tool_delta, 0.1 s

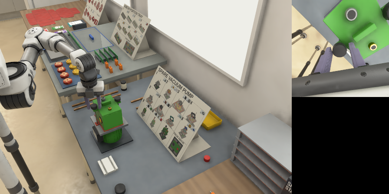R -258 722 905, 0 100 0, 100 0 3, 39. Base. Camera 953, -2 60 80, 100 3 0

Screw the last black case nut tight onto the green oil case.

R500500500500500446500 B500500500
